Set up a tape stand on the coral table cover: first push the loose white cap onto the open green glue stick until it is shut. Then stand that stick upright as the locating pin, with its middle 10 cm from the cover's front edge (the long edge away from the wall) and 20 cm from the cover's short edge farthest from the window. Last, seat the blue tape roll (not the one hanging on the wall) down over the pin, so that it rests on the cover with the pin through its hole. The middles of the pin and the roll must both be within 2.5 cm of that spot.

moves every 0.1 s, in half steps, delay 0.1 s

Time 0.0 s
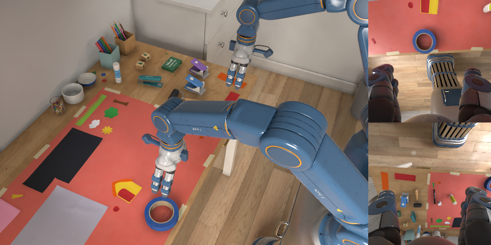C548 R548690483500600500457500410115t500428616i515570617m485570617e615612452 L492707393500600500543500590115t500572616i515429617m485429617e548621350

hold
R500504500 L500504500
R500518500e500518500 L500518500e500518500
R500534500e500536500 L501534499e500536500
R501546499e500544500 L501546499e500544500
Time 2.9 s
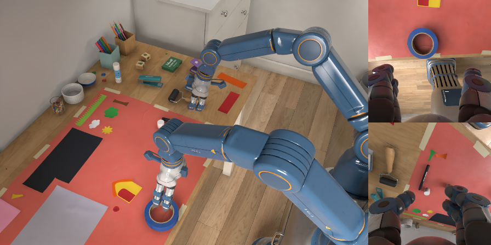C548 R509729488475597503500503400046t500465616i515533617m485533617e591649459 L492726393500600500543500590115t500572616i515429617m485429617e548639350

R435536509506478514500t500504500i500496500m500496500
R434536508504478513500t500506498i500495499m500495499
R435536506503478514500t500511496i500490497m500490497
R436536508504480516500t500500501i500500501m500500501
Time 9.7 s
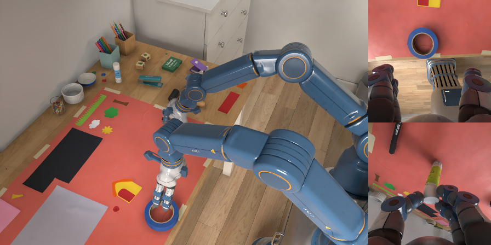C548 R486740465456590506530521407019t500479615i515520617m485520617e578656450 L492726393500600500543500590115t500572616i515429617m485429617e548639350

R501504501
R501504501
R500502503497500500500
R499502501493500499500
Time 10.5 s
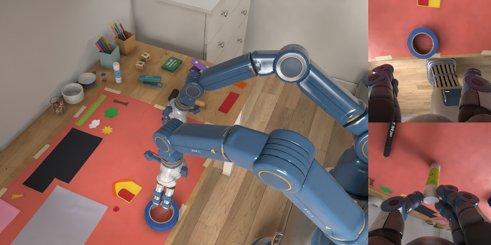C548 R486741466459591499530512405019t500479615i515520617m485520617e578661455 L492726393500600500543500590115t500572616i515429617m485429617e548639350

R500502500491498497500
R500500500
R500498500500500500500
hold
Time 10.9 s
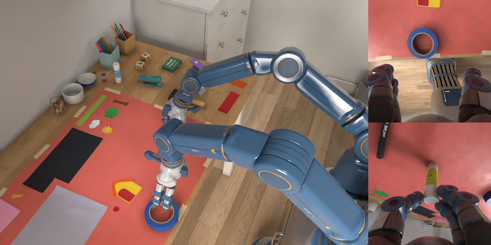C548 R486742467461592492531505405019t500479615i515520617m485520617e578664457 L492726393500600500543500590115t500572616i515429617m485429617e548639350

hold
R501500499
R501502499497500500500
R500508500493500499500
R501512501
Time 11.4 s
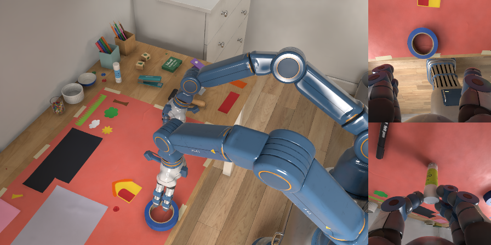C548 R486742467461592491531504405019t500479615i515520617m485520617e578665458 L492726393500600500543500590115t500572616i515429617m485429617e548639350

R501512501497500500500
R501514499
R501520499
R503520500
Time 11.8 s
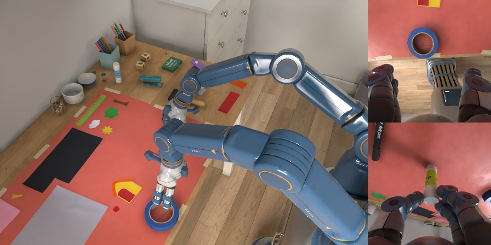C548 R486744467461591488531501405019t500479615i515520617m484520617e577667459 L492725393500600500543500590115t500572616i515429617m485429617e548639350

R503518500500500497500
hold
hold
R500504500t500505498i498493497m505494497
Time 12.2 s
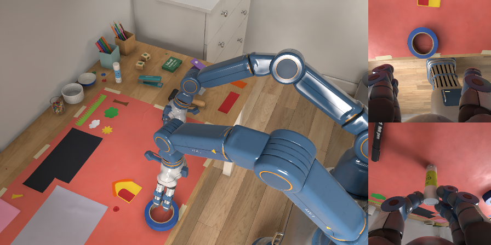C548 R486745467461591488531501405018t500479615i514520617m484520616e577667459 L492725393500600500543500590115t500572616i515429617m485429617e548639350

R500490500t500504498i498494497
R499478499t500503499i498495498m505495498
R499468499m504496499
R500474500t500503499
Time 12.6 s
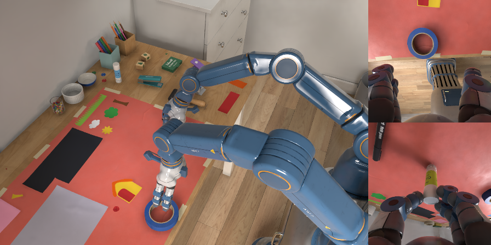C548 R486743467462592488531501405019t500478616i515520617m485520617e578666459 L492726393500600500543500590115t500572616i515429617m485429617e548639350

R500486500i497496498
Rt500503499i497497498m503496498
hold
hold
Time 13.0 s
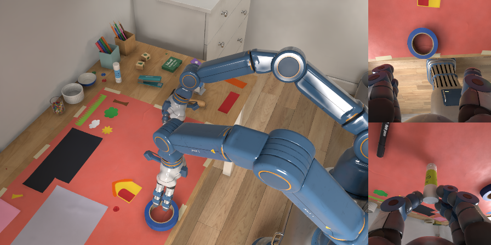C548 R485739467462592488531501405020t500478616i515520617m485520617e578664458 L492726393500600500543500590115t500572616i515429617m485429617e548639350

hold
R511500489t500503499i498497499m502497498
R524498476
R535496464500500503500
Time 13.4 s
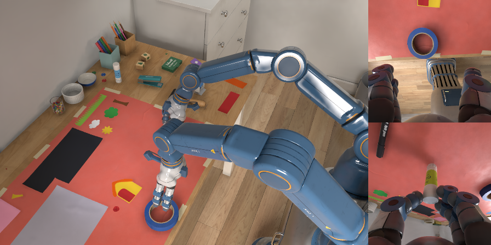C548 R487739465462592488531501405020t500478616i515520617m485520617e580661458 L492726393500600500543500590115t500572616i515429617m485429617e548639350

R542498454
R545502452
R539508457501500501500
R525516474
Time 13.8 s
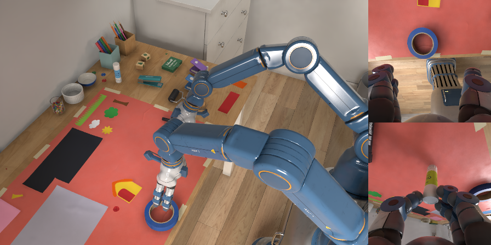C548 R495739457461591488531501405020t500478616i515520617m485520617e585654457 L492726393500600500543500590115t500572616i515429617m485429617e548639350

R511520489
R503518497
R500514500
hold
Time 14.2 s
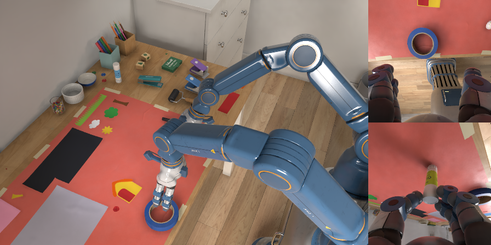C548 R498743453460591489530502405020t500477616i515520617m485520617e585652456 L492726393500600500543500590115t500572616i515429617m485429617e548639350

hold
hold
R500502500i499498499m501498499
Rt500501500i500499500m500499500
Rt500499500i500501500m500501500
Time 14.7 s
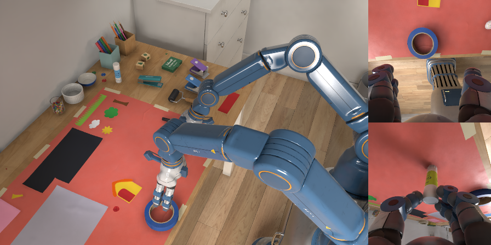C548 R498744453460591489531502405020t500478616i515520617m485520617e585653456 L492726393500600500543500590115t500572616i515429617m485429617e548639350

Rt500498500
Rt500498500i500502500m501502500
Rt500497500i500503500m501503500
Rt500494500i500506500m501506500
Rm500506500
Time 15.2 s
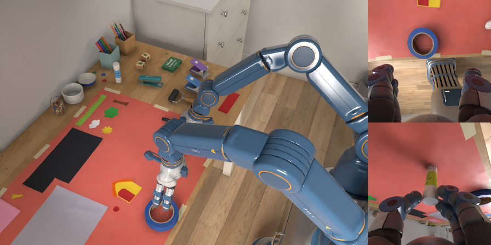C548 R498744453460591489531502405024t500475616i515522617m485522617e585653456 L492726393500600500543500590115t500572616i515429617m485429617e548639350

Rt500497499m500504500
hold
Rm500501501
hold
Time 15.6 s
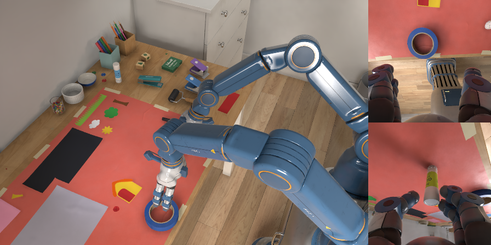C548 R498744453460591489531502405033t500471616i515526617m485527617e585653456 L492726393500600500543500590115t500572616i515429617m485429617e548639350

hold
R500480500t500494500i500507500m500506500 L499504499503500506500
R501460501t500488501i500512501m500512500 L496510499504502513500
R503436500t500483500i500517500m500517499 L494518497507502521500
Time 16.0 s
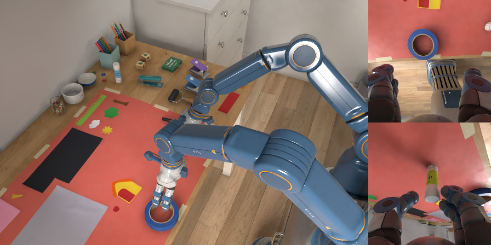C548 R498741453460591489531502405038t500469616i515529617m485529618e585652456 L491726393497600501543500590115t500572616i515429617m485429617e548639350

R506422506t500481500i500519500m500519500 L491524497510502527500
R521426524t500481500i500520500m500520500 L491524497512502531500
R540444548e548470514 L491526497513504532500
R554468565e551478522 L492526500513504532500
